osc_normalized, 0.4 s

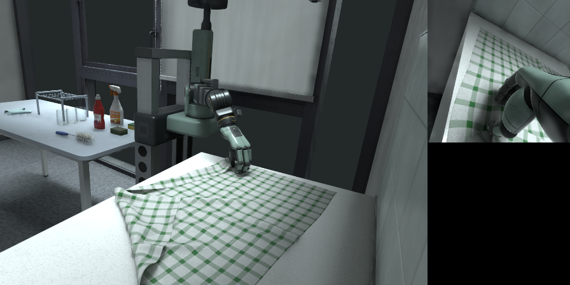R 523 -516 925, 0 0 -100, 90 -44 0, 38, tips 15 21 124, 21 73 125, 4 74 125, -13 71 121. Camera 869 -1353 1292, -45 84 -30, 87 49 7

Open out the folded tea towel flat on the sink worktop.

[-0.034, 0.016, -0.002, 0.000, 0.000, 0.000, -0.31, -0.001, -0.059, -0.001, 0.000, 0.052, -0.002, 0.000, 0.052, -0.003, 0.000, 0.041, 0.000]
